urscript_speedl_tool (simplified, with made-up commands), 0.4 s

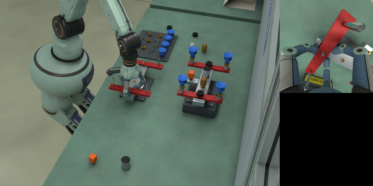R -51 1160 1327, 0 100 0, 28 0 96, 34, tips 0 -31 132, 21 11 131, -16 11 132. Base. Camera 1230, -1 66 75, 100 1 0

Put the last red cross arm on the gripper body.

speedl(in_tool([0.000, 0.016, -0.061, 0.00, 0.00, 0.00]), a=5)
rq_move(165)
set_thumb([0.000, -0.015, 0.015])
set_index([0.021, 0.013, 0.008])
set_middle([-0.030, 0.020, 0.005])
set_base([0.000, 0.000, 0.000])
